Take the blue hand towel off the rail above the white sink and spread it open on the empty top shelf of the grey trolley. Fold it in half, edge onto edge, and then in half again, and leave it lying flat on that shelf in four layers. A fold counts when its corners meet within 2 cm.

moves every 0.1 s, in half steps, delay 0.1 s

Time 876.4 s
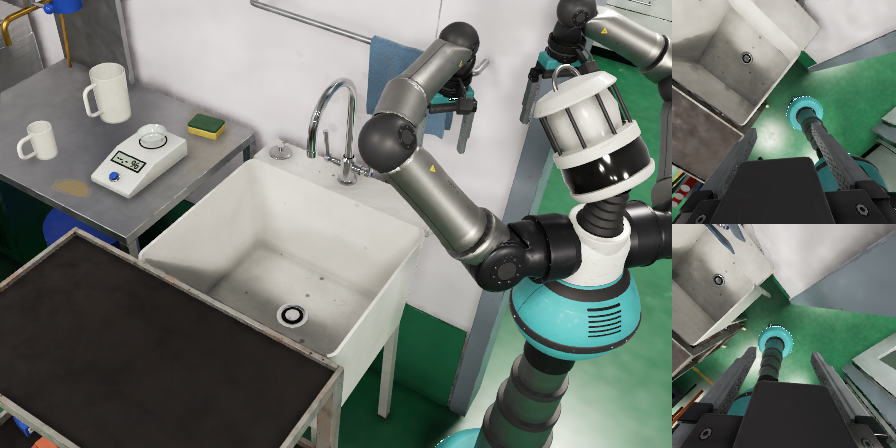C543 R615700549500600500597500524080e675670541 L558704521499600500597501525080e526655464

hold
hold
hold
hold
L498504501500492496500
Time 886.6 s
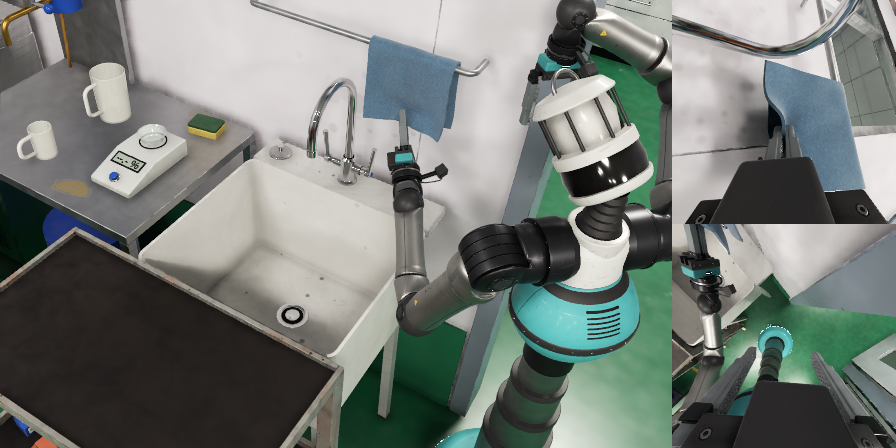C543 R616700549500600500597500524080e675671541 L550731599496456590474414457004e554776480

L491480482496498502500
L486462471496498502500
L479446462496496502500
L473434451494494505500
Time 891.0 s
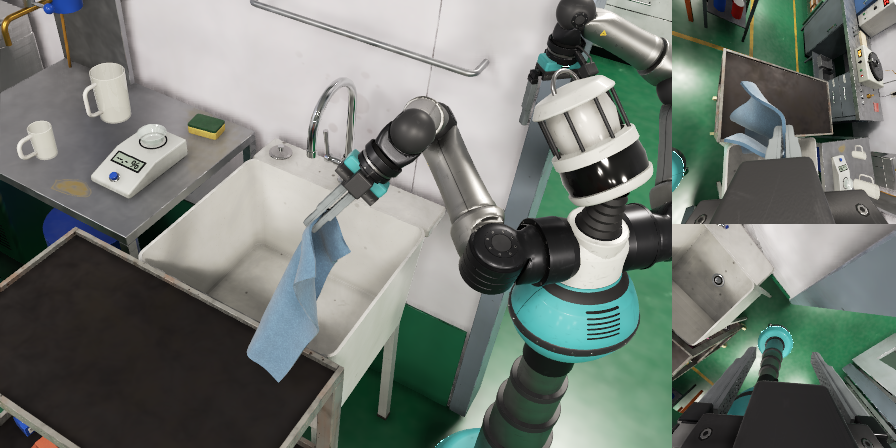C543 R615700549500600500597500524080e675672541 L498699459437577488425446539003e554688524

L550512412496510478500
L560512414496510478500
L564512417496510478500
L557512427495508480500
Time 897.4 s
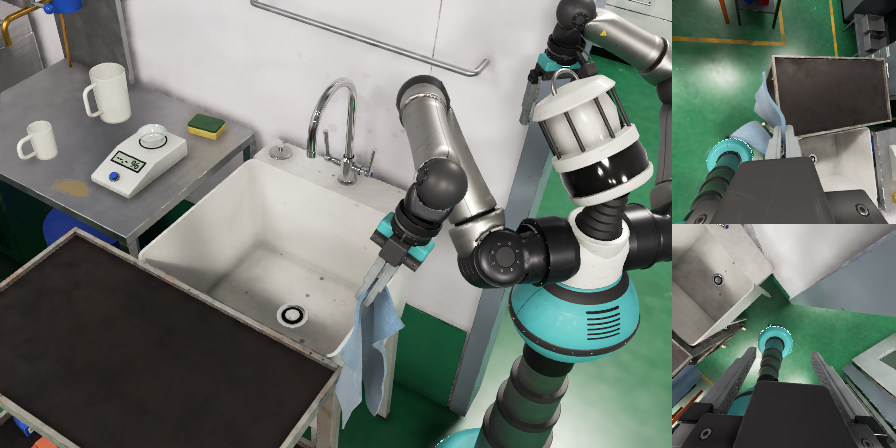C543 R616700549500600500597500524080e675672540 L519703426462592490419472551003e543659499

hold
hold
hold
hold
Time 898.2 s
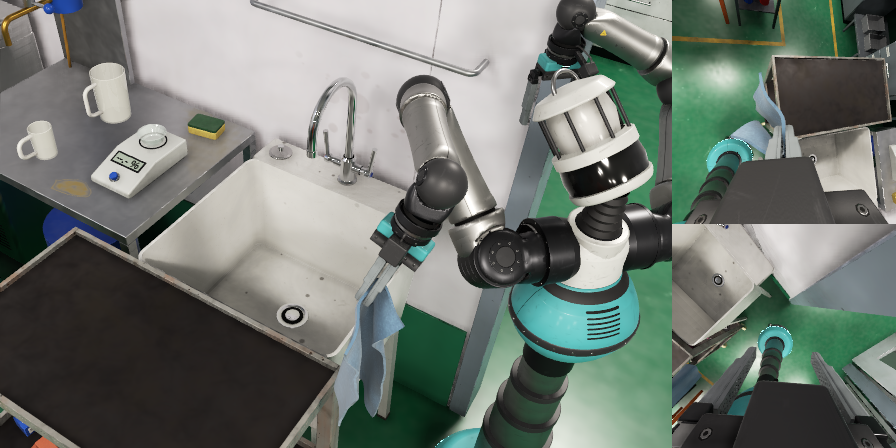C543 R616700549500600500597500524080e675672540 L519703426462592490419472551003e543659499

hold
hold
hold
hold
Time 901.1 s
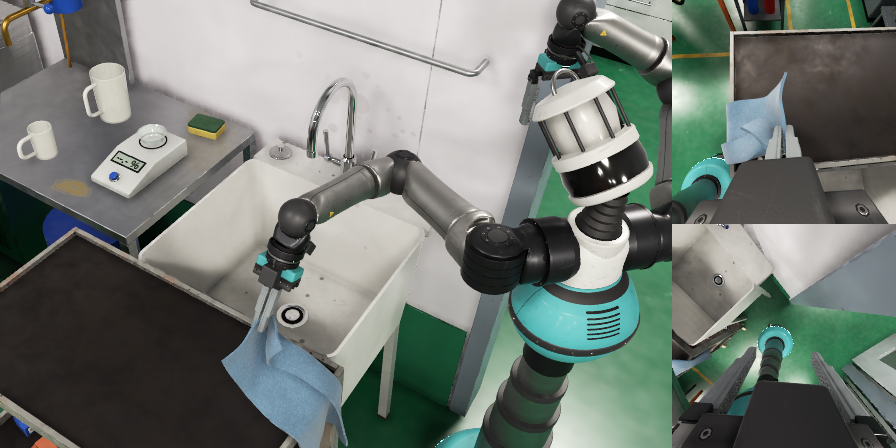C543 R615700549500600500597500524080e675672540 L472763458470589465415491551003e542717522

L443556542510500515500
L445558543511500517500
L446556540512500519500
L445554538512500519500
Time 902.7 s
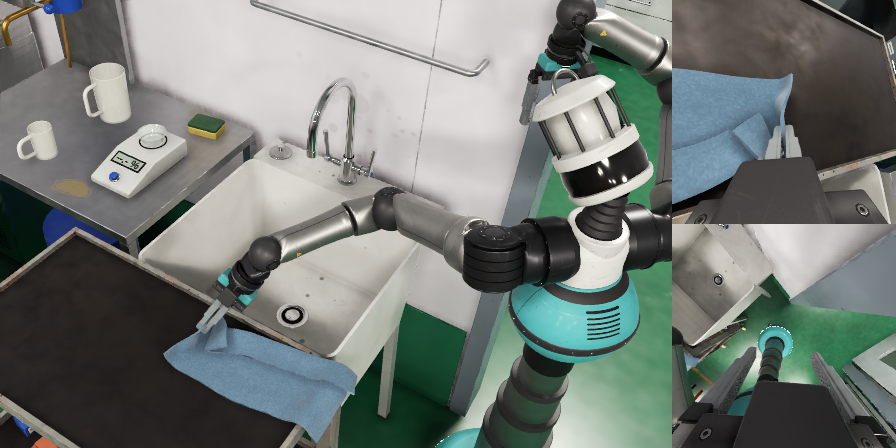C543 R616700549500600500597500524080e675672540 L441792480442580482424455546003e538734515

hold
L500500500501500502500
hold
hold
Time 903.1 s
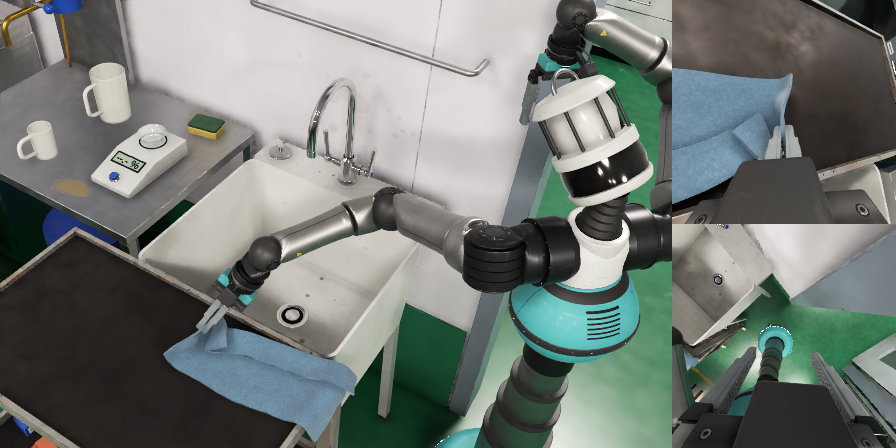C543 R616700549500600500597500524080e675672540 L441792480442579482424455546003e538734515

hold
hold
hold
hold
L504488496
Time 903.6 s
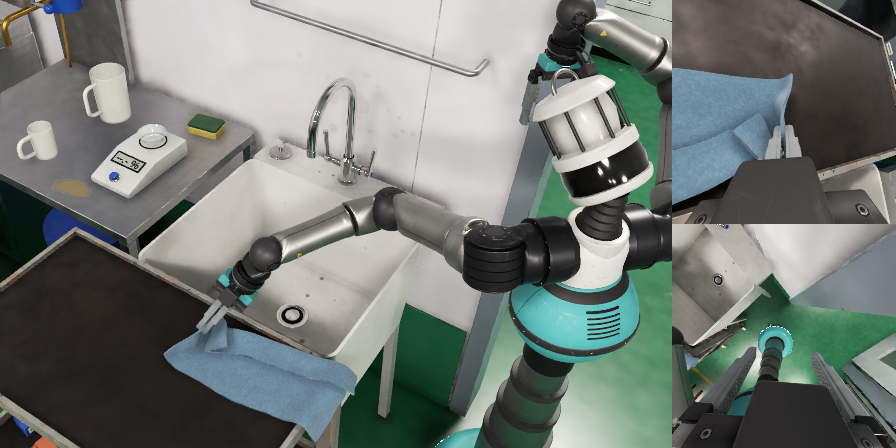C543 R616700549500600500597500524080e675672540 L441792480442579482424454546003e538734515

L513476491499500498500
L525458483496500497500
L535442476496500496500
L543428470495498494500e513456522
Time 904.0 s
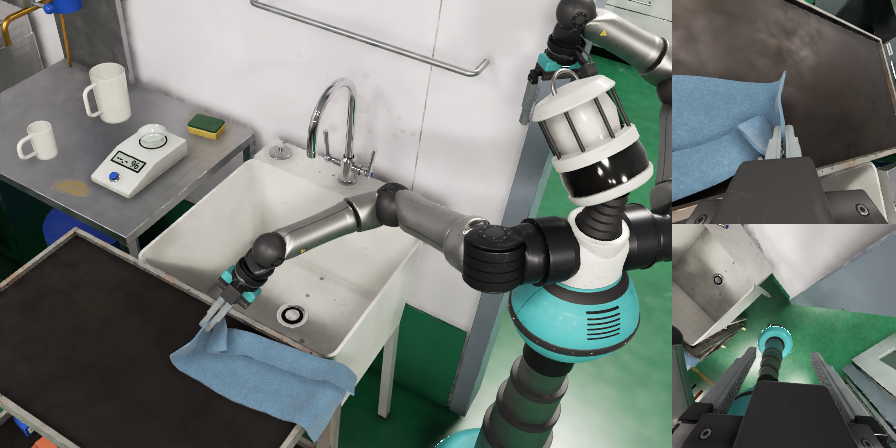C543 R615700549500600500597500524080e675672540 L444787478442580481424456547003e540732517

L547418465493498495500
L553414462493498495500
L556416461493500495500
L559420457493500495500
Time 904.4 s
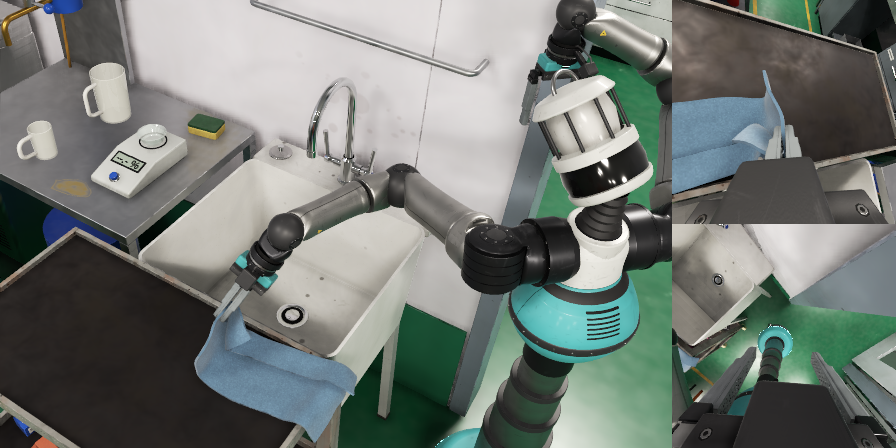C543 R616700549500600500597500524080e674672540 L455770471446581477421461548003e543722522

L561422456495498494500
L561422456495498494500
L563422455493498495500
L563422455491498496500
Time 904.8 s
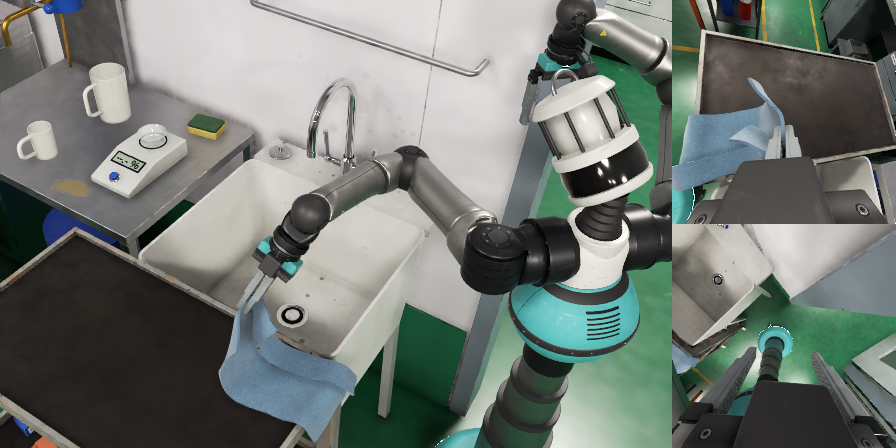C543 R616700549500600500597500524080e674672540 L468752461449582474420466549003e546713524

L563424455493498495500
L564424453492500493500
L564426450492500493500
L566430449492498493500
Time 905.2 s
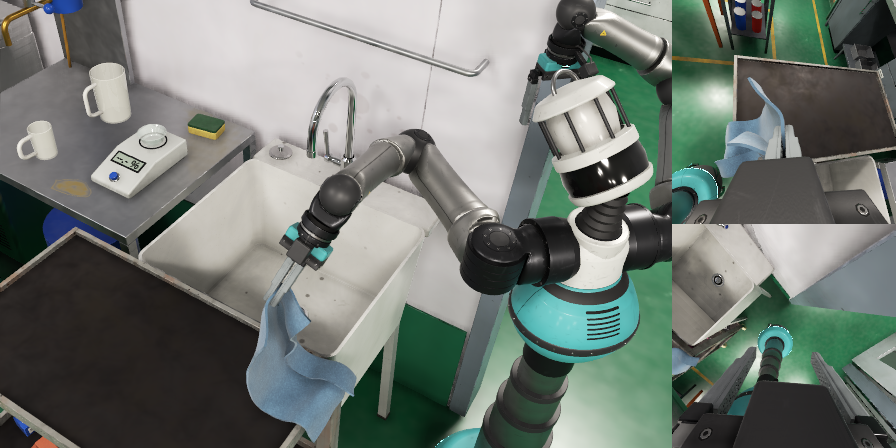C543 R616700549500600500597500524080e674672540 L482735452452582469419471550003e547703524

L567430446489498492500
L567430446489498492500e497444486
L569432445488498490500e498444483
L571438445487498488500
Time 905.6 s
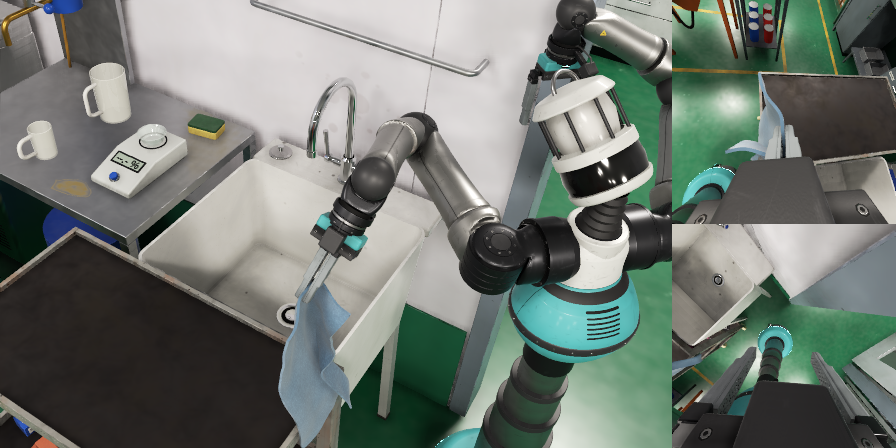C543 R615700549500600500597500524080e674671540 L497720441456582464417478551003e546691522

L572444446487498487500
L565452452487500484500
L557464458487500484500
L543476470488498486500
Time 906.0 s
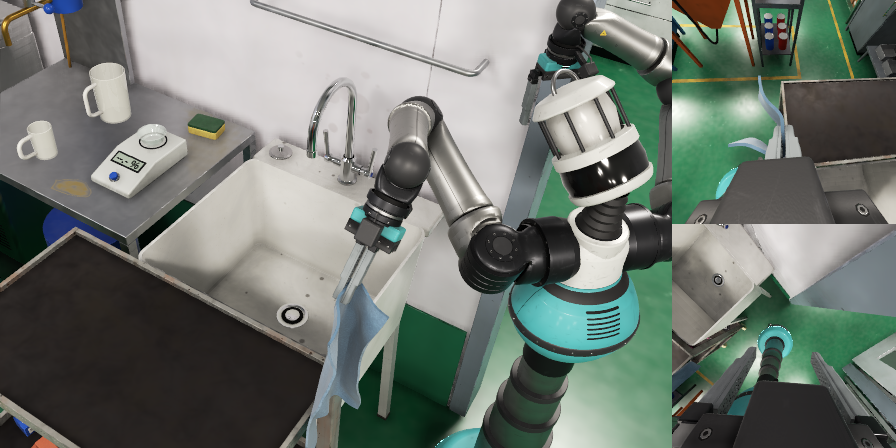C543 R616700549500600500597500524080e674672540 L512708429464583458415489552003e546680517

L529486481492498488500
L515494490
L504498496498500496500
hold
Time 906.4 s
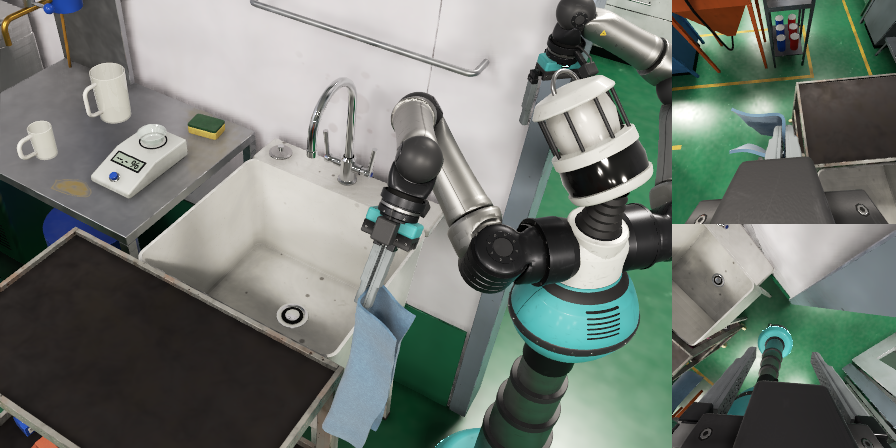C543 R615700549500600500597500524080e675672540 L519704425470583453415499552003e545678516

hold
hold
hold
hold
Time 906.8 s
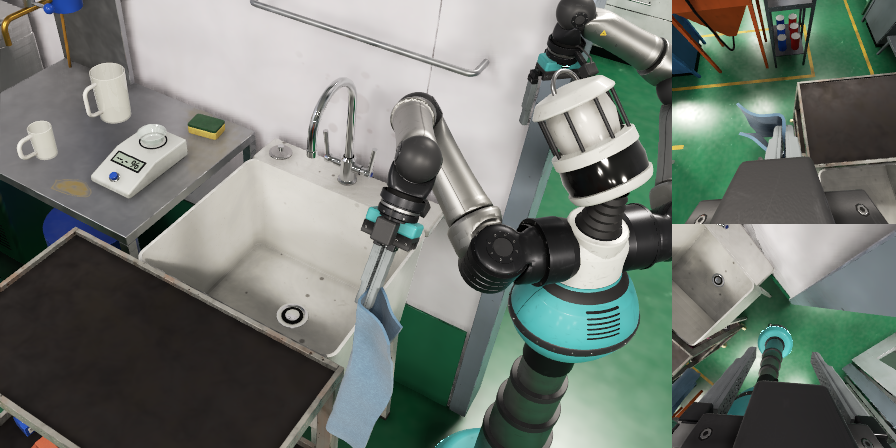C543 R616700549500600500597500524080e675672540 L519704425471583453415500552003e545678516

hold
hold
hold
hold
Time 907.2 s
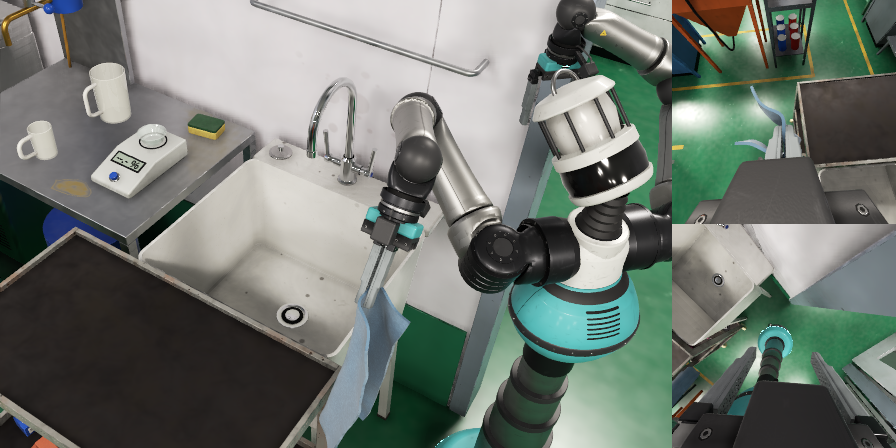C543 R616700549500600500597500524080e675672540 L519704425471583453415500552003e545678516

hold
hold
hold
hold
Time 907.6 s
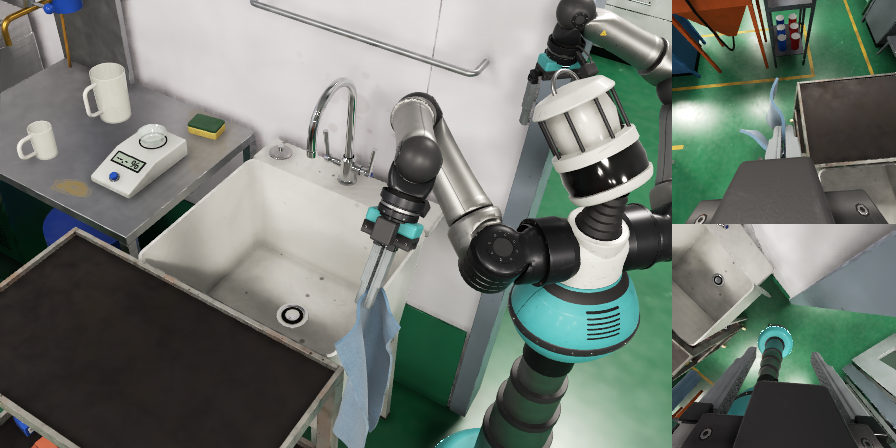C543 R616700549500600500597500524080e675672540 L519704425471583453415500552003e545678516

hold
hold
hold
hold
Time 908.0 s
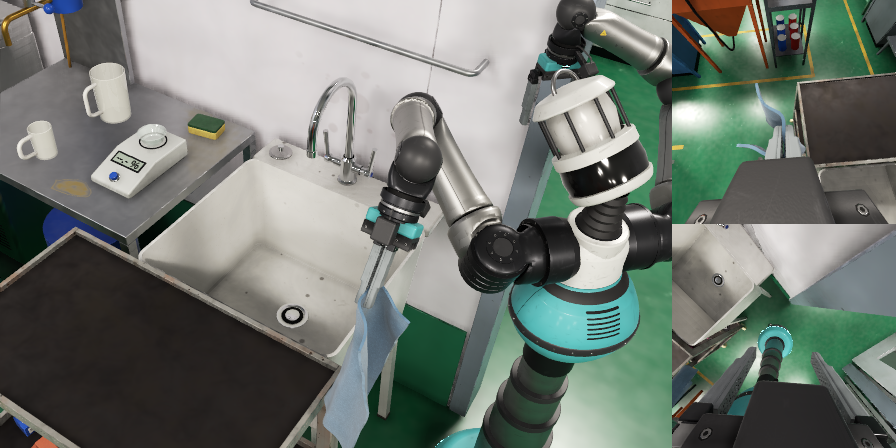C543 R616700549500600500597500524080e675672540 L519704425471583453415500552003e545678516

hold
hold
hold
hold
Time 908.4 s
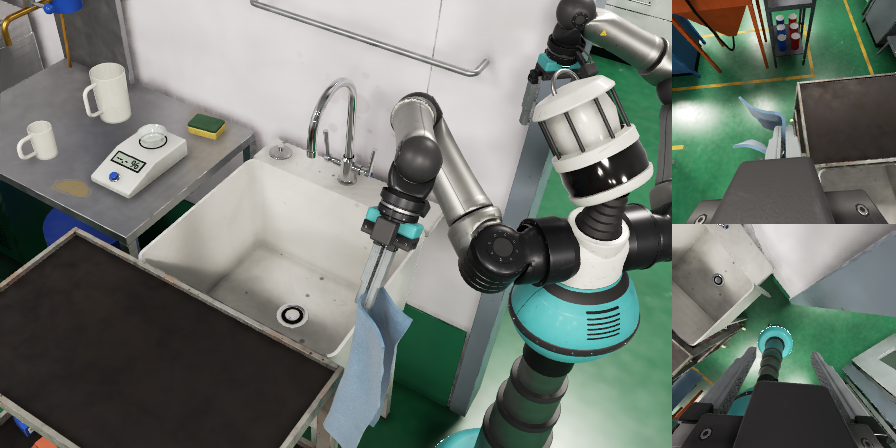C543 R616700549500600500597500524080e675672540 L519704425471583453415500552003e545678516

hold
hold
hold
hold
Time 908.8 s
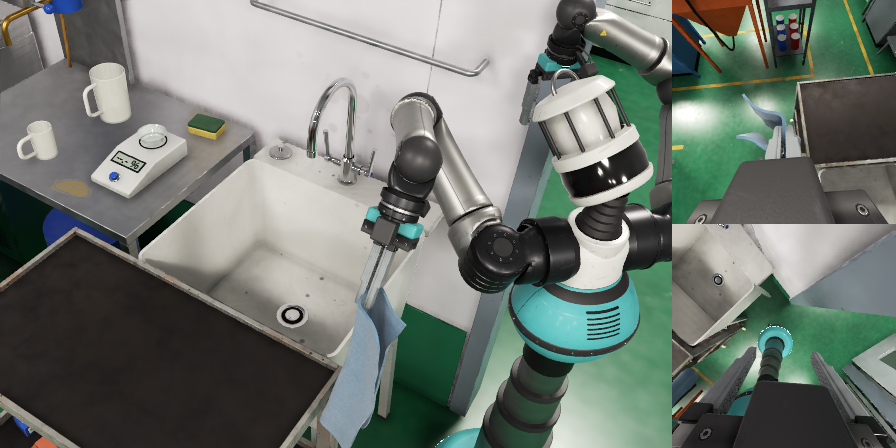C543 R616700549500600500597500524080e675672540 L519704425471583453415500552003e545678516

hold
hold
hold
hold
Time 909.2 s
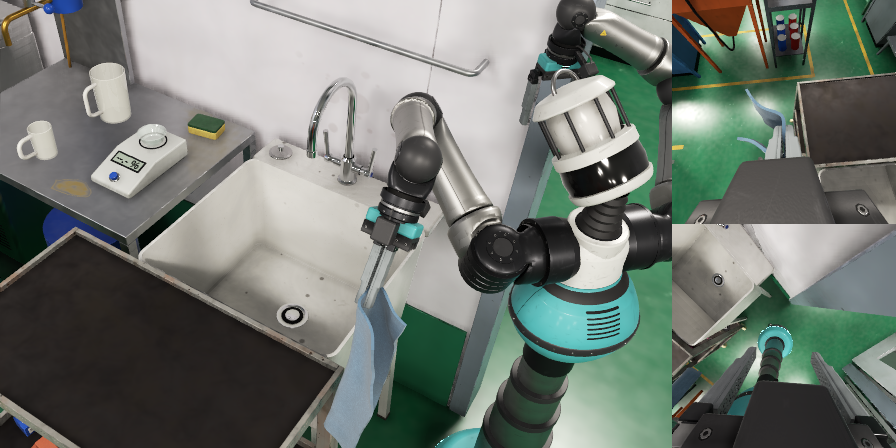C543 R616700549500600500597500524080e675672540 L519704425471583453415500552003e545678516

hold
hold
hold
hold
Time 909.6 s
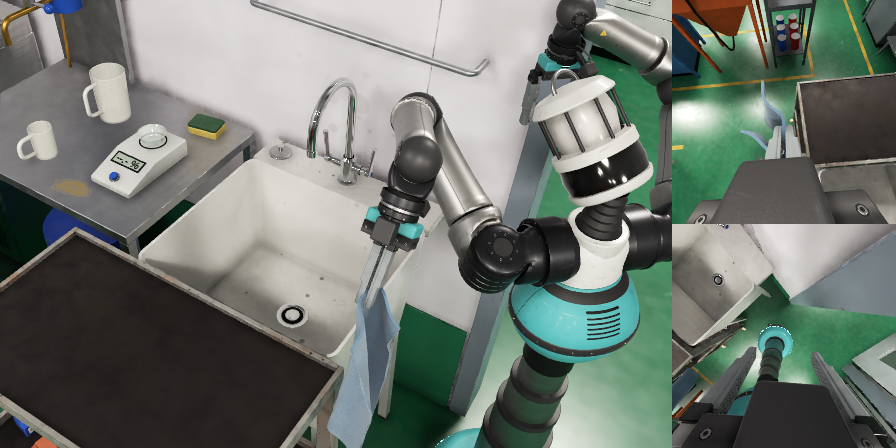C543 R616700549500600500597500524080e675672540 L519704425471583453415500552003e545678516

hold
hold
hold
hold
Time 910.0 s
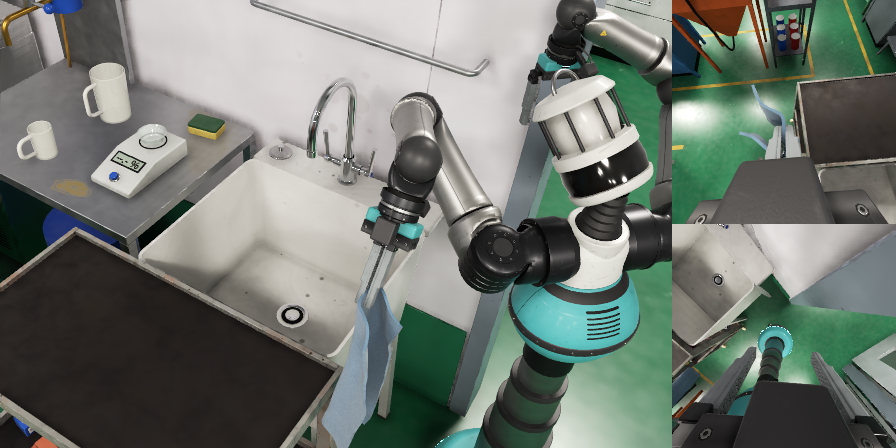C543 R616700549500600500597500524080e675672540 L519704425471583453415500552003e545678516

hold
hold
hold
hold
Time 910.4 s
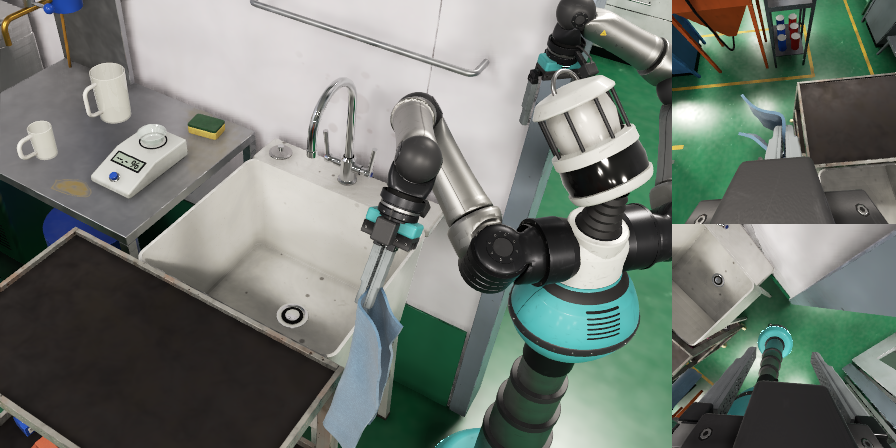C543 R616700549500600500597500524080e675672540 L519704425471583453415500552003e545678516

hold
hold
hold
hold
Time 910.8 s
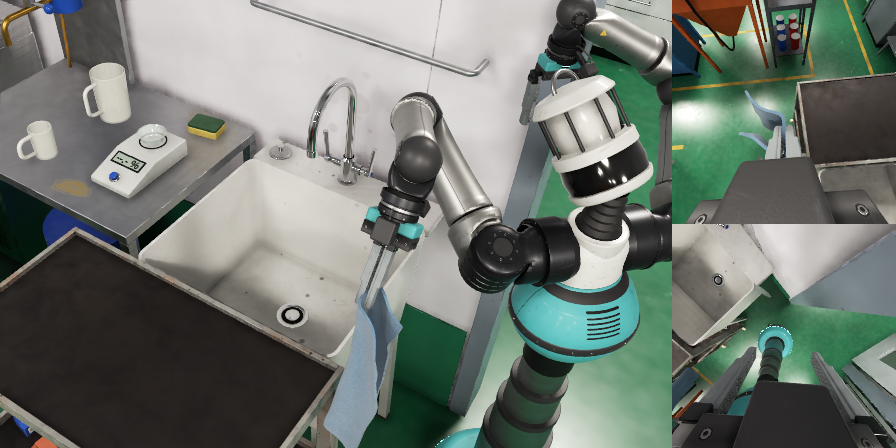C543 R616700549500600500597500524080e675672540 L519704425471583453415500552003e545678516

hold
hold
hold
hold
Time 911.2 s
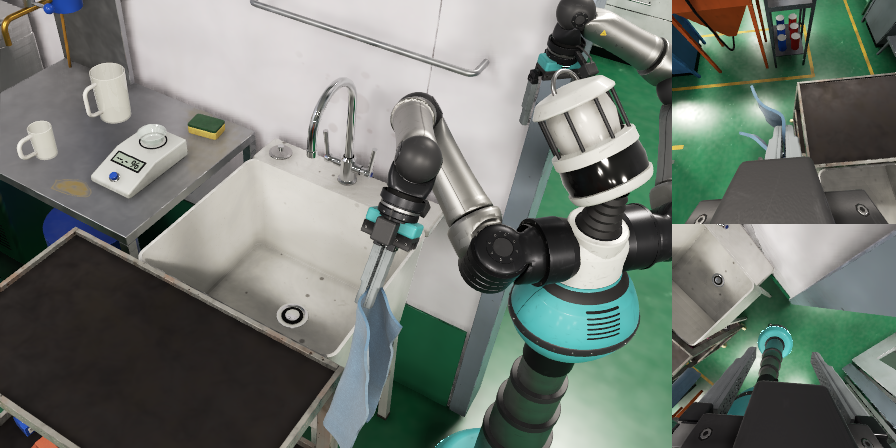C543 R616700549500600500597500524080e675672540 L519704425471583453415500552003e545678516

hold
hold
hold
hold
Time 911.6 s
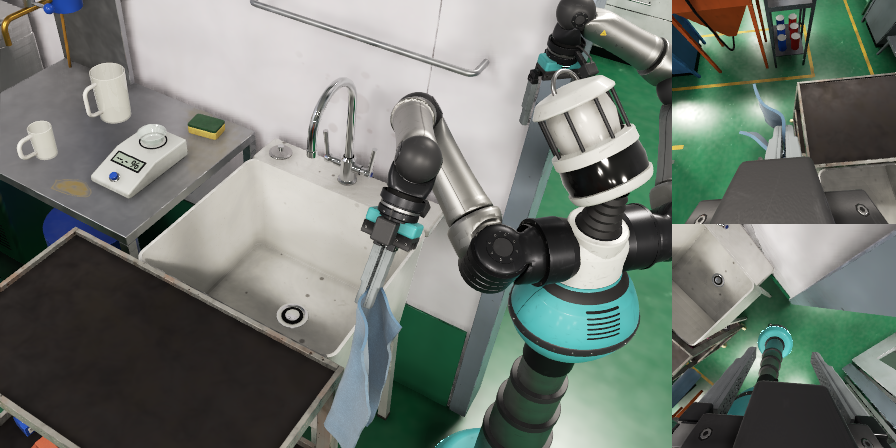C543 R616700549500600500597500524080e675672540 L519704425471583453415500552003e545678516

hold
hold
hold
hold
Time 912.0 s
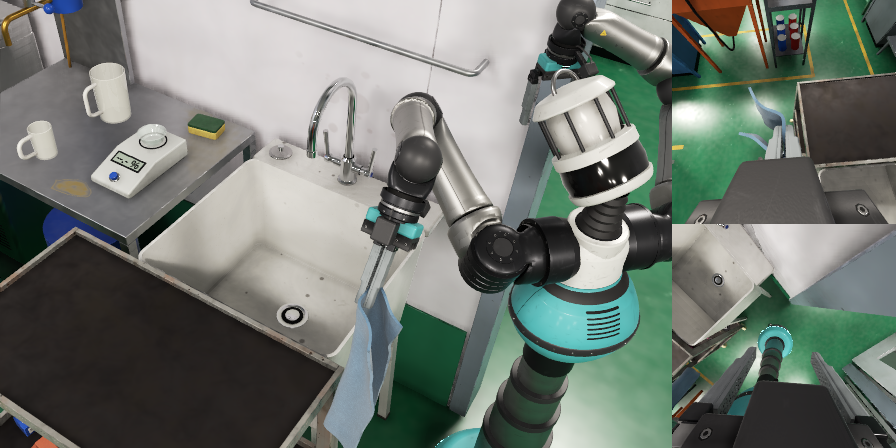C543 R616700549500600500597500524080e675672540 L519704425471583453415500552003e545678516

hold
hold
hold
hold
